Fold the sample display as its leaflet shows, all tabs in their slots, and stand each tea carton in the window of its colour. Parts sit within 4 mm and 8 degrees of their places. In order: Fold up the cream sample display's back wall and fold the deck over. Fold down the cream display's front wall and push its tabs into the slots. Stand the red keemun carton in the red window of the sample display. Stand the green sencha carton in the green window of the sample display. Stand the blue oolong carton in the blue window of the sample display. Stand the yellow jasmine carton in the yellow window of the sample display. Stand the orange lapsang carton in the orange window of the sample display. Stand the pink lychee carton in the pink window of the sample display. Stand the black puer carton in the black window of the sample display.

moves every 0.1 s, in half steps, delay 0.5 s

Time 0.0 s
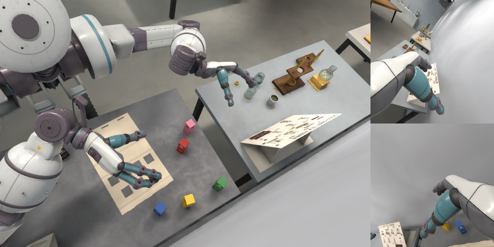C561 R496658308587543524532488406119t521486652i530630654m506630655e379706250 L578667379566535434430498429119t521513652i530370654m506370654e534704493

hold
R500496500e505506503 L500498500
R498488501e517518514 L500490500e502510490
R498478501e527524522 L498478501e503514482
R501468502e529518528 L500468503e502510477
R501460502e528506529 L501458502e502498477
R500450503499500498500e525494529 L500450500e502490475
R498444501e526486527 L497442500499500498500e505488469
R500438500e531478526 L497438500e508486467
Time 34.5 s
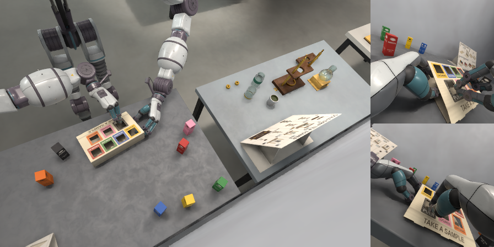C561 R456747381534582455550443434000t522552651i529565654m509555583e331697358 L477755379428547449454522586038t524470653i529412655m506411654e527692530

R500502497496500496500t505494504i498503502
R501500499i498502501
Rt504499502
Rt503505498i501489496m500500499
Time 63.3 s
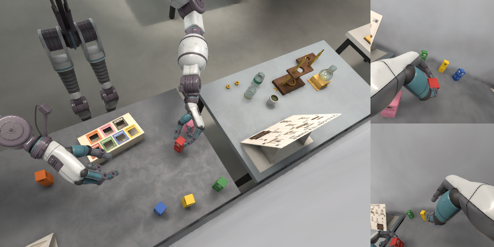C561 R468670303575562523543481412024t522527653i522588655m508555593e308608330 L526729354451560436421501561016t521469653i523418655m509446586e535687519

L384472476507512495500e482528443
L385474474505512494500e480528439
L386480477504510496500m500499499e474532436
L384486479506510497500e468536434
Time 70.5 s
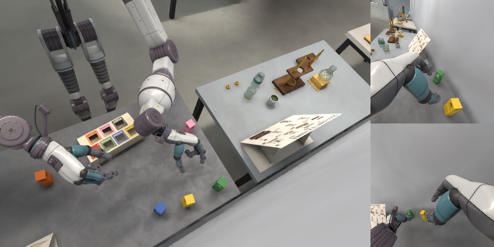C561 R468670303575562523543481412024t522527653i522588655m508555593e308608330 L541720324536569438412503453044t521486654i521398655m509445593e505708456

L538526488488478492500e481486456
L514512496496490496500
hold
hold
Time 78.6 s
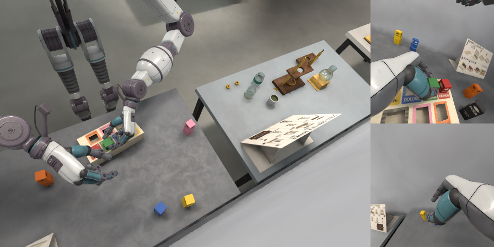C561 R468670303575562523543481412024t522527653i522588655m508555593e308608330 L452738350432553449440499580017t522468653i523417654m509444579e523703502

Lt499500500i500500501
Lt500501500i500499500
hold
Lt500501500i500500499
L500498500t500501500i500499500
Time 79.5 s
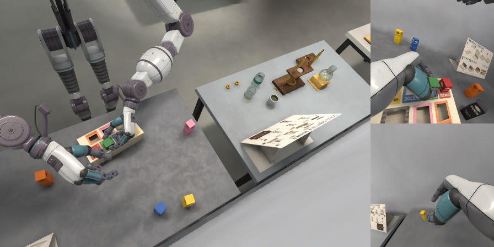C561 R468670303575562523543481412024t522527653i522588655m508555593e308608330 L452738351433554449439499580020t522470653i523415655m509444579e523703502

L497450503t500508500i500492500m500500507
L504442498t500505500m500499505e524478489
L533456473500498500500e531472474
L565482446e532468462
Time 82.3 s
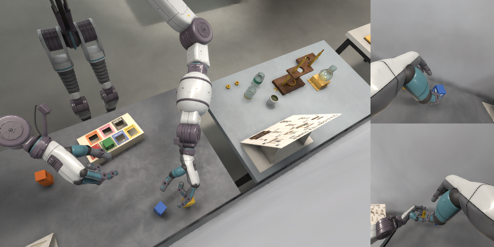C561 R468670303575562523543480412024t522527653i522588655m508555593e308608330 L520730294443553438426501568044t522486653i522398654m509445593e538675457

L482524484t500501500i500501500
L496520496t500497500i500504500m500500499
Lt500499500i500501500m500500501
Lt500498500i500502500m500500501
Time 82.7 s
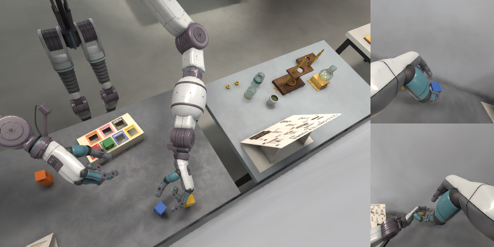C561 R468670303575562523543481412024t522527653i522588655m508555593e308608330 L514734289443553437426500567036t522481654i522403654m509445593e533679453

L499498499i500499500
hold
hold
hold
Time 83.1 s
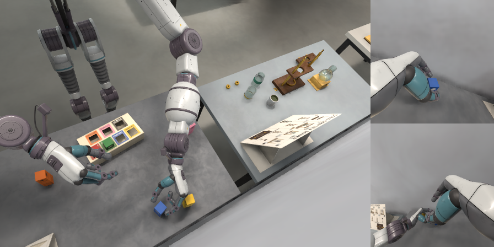C561 R468670303575562523543481412024t522527653i522588655m508555593e308608330 L511739286444554437425500566031t521478654i522408655m509445592e528684449

hold
L501498501
hold
hold
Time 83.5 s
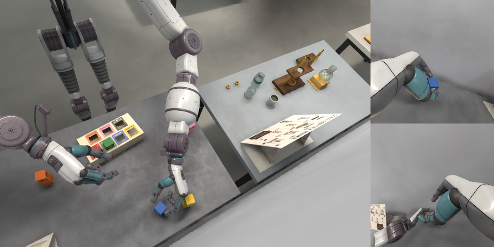C561 R468670303575562523543481412024t522527653i522588655m508555593e308608330 L510739286445554436425501566031t521477654i522407655m509445593e528685449

hold
L500502500t500498500i500501500
Lt500494500i500505500
L500502500t500491499i501508500
Lt500489499i501510500
Lt500489500i501511500
L500498500t500500499i500501500m500500499
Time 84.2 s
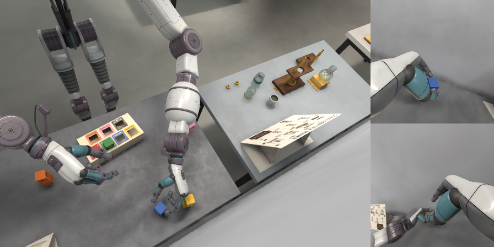C561 R468670303575562523543481412024t522527653i522588655m508555593e308608330 L511738286445554436425501566031t521477654i522407655m509445593e528685450

L500488500t500498499i500504499m500500497
L496478504t500494498i501507498m500501496
L476460529500502500500t501493499i501507498m500500496
L456450560501504499500t501490498i501509498m500500496
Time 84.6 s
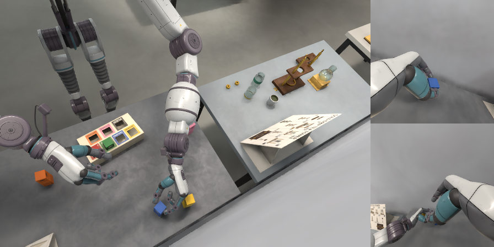C561 R468670303575562523543481412024t522527653i522588655m508555593e308608330 L511739286445554436425501566019t522469653i523414655m509445593e528685450

L440452584504506496500m500500496e529506578
L435458590505508494500m500500496e529500575
L431466591507508495500m500500496e528496571
L429470590506508497500e525494568
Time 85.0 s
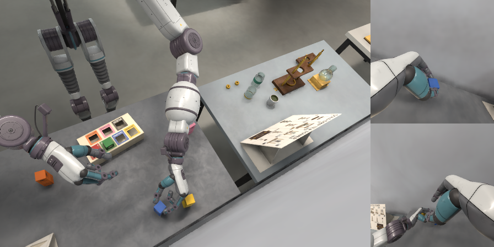C561 R468670303575562523543481412024t522527653i522588655m508555593e308608330 L511736287445554436425501566017t521469653i523416655m509446591e528684450

L429472590507510495500m500500496
L431474591507510495500
L431474591507510495500
L430478595507510495500m500499498e516488557
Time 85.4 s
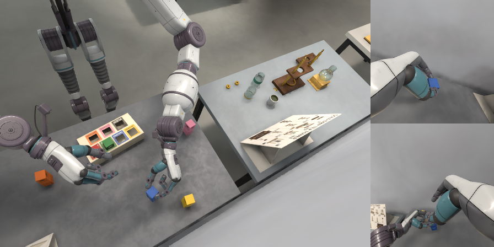C561 R468670303575562523543481412024t522527653i522588655m508555593e308608330 L499726303444557440427501568016t521468653i523416655m509445585e534686468

L431478594505510494500e517484553
L429478593505510494500e517482550
L429484593507510495500e511488548
L429490593507510495500e508490545
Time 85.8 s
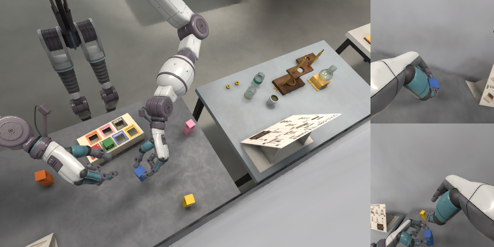C561 R468670303575562523543481412024t522527653i522588655m508555593e308608330 L486720321444562445430501572016t521468653i523416655m509445580e538685480

L435510587507510495500
L443528578507510495500
L464526548
L485512519
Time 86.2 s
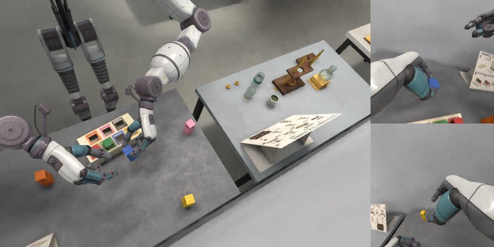C561 R468670303575562523543481412024t522527653i522588655m508555593e308608330 L472716340444566450434502575017t521468653i523416655m509444579e540683491

hold
hold
hold
hold
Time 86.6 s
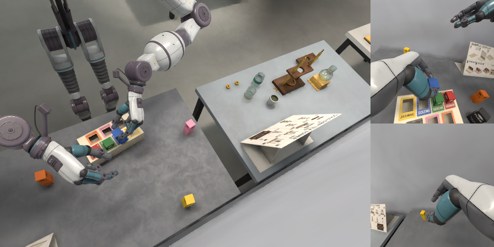C561 R468670303575562523543481412024t522527653i522588655m508555593e308608330 L462717356444569455438501579017t521468653i523416655m509444579e540684497

hold
L499502501
hold
hold
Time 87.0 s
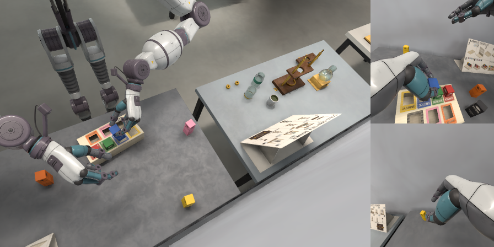C561 R468670303575562523543481412024t522527653i522588655m508555593e308608330 L460719358443570456439500579017t521468653i523416655m509444579e539684499

hold
L500508497503498500500
L501516493
L501520487503498500500
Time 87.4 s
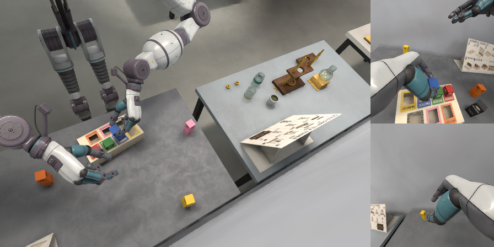C561 R468670303575562523543481412024t522527653i522588655m508555593e308608330 L460719358443570456439500580017t521468653i523416655m509444579e539684499

L502520486500498500500
L508522497493500507500e495506517
L519530512487500518500e494504548
L525542520481500524500e485512567
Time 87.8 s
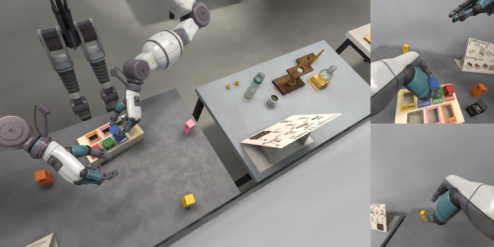C561 R468670303575562523543481412024t522527653i522588655m508555593e308608330 L460720358443570457439499579017t521468653i523416655m509444579e539684499

L520552523481500524500e472526566
L511554515487500515500e470528545
L503548506
L500536497
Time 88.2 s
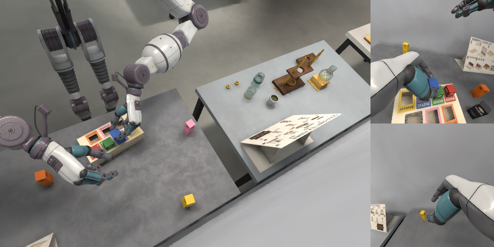C561 R467670302575562523543481412024t522527653i522588655m508555593e308608330 L461725357440566454439499579017t521468653i523416655m509444579e538686501

L500528500
L501514501t502492499
hold
hold
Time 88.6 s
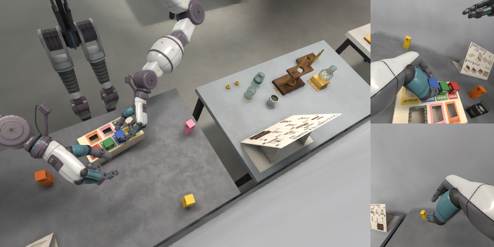C561 R468670303575562523543480412024t522527653i522588655m508555593e308608330 L464734359434555449439499579017t521468653i523416655m509444579e533691510

L499504499
hold
Lt500496499i501504499
L499506499t499500500i500499500
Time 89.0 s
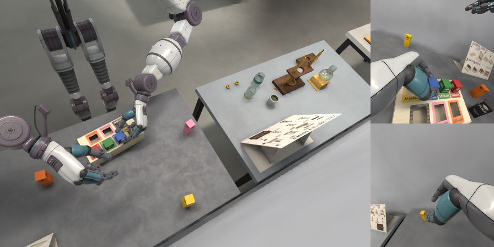C561 R468670303575562523543480412024t522527653i522588655m508555593e308608330 L464737360434554449439500579017t523468653i523416655m509444579e531692511

Lt500501500
hold
L500498500t500501500i500499500
Lt500501500
L499498501t500505500i499495500m500500501
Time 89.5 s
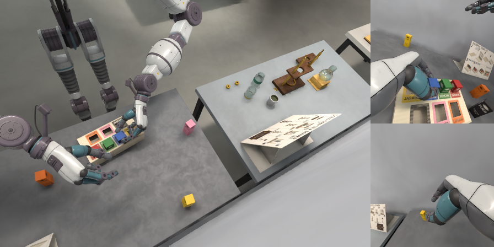C561 R468670303575562523543481412024t522527653i522588655m508555593e308608330 L464737359434554449439500579017t523468653i523416654m509444579e531693511

L499496501t500508500i499492500m500501506
L499488501t499511500i499490500m500500507
L497478503t499511500i500489500m500500507
L497460503t499509500i500492500m500500507
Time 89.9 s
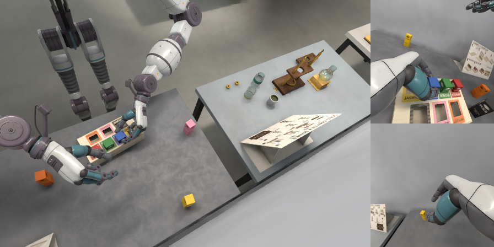C561 R468670303575562523543481412024t522527653i522588655m508555593e308608330 L464738359434555449438499579020t523470653i523414655m509444579e531693511

L497444503m500501506
L517444491500496500500m500501504
L547466469501486501500m500500502e513488482
L570488453501476501500
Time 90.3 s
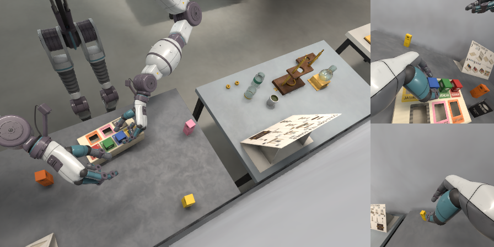C561 R468670303575562523543481412024t522527653i522588655m508555593e308608330 L463736360434555449438499579034t522479653i522405655m509445585e532692511

L577496445503466500500
L571498448501462499500
L571500448501458499500e455554472
L571500448500458497500e453552465
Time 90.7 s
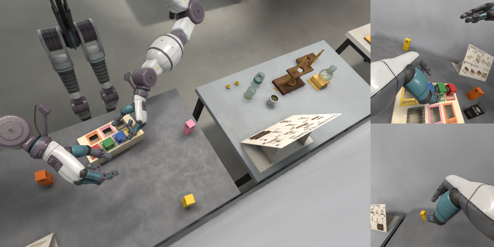C561 R468670303575562523543480412024t522527653i522588655m508555593e308608330 L464727360434555448438500578043t522486653i522399655m509446592e534689511

L572502447500456497500e451552456
L571504446500456497500e448552450
L572506444499456499500e446552440
L574504440499456499500e444548433
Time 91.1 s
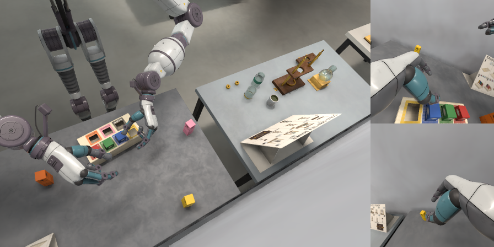C561 R468670303575562523543481412024t522527653i522588655m508555593e308608330 L479726349446555437423498564044t521486653i522398655m509446592e531694507

L574504440500456497500e444542425
L574504440500458497500e444536419
L575506438497458497500e445530415
L575510438497456497500e446524408
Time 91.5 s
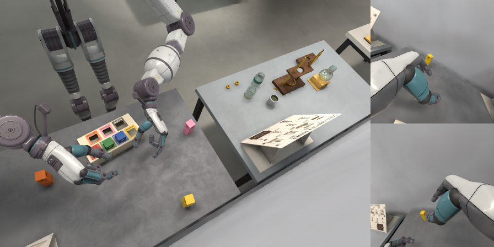C561 R468670303575562523543481412024t522527653i522588655m508555593e308608330 L494726338466556425409498540044t521486653i522398655m509446592e523703499

L575508435497456497500e446516399
L576510434497456497500e448506393
L577512433497456497500e451498388
L560510446497464497500e460492407
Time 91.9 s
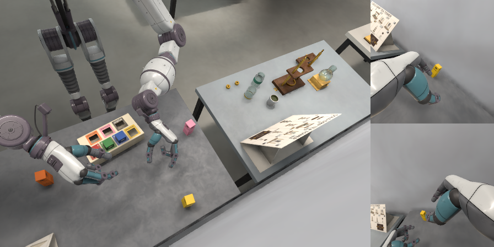C561 R468670303575562523543480412024t522527653i522588655m508555593e308608330 L510727326489556418401499513044t521486653i522398655m509446592e513711485

L530506470
hold
hold
hold
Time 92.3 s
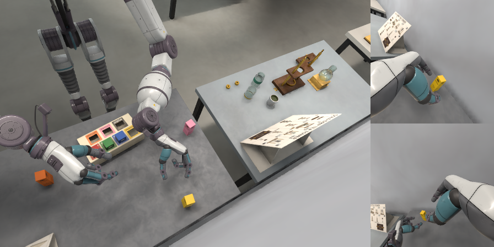C561 R468670303575562523543481412024t522527653i522588655m508555593e308608330 L528729312516554417402500481044t521486653i522398655m509446592e501713461

L509510476500498500500t500498500i500502500
L517522451500496500500t500495500i500505500
L520530442t500495500
L516532455t500495500i500505500
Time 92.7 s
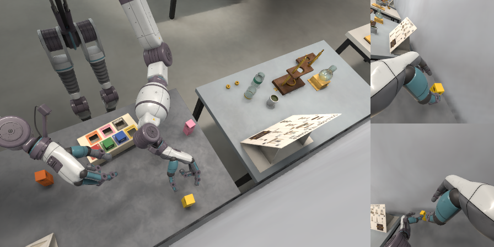C561 R468670302575562523543481412024t522527653i522588655m508555593e308608330 L534730306526553419405501470044t521486653i522398655m509446592e498712455

L513528474t500496500i500505500
L505520488t500496500
L504512498t500501500i500501500e503496494
Lt500497500i500504500m500500499
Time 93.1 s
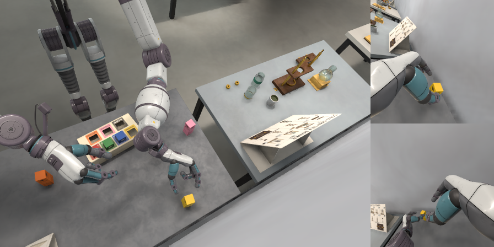C561 R468670303575562523543480412024t522527653i522588655m508555593e308608330 L536732302527553419405500469041t521484653i522400655m509446592e496711450

Lt500499500i500501500m500500501
L499502499i500502500m500500501
Lt500499500i500499500
hold
